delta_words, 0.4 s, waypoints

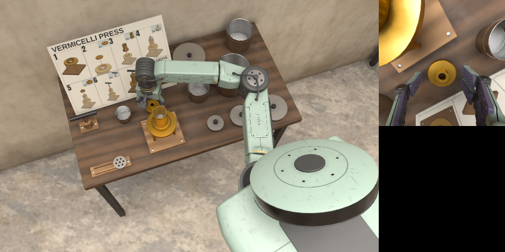R -147 1382 690, 0 100 0, -97 0 23, 74. Base. Camera 1419, 0 92 40, 100 0 0

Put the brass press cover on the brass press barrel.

R down 17 tipaway 0 close 25
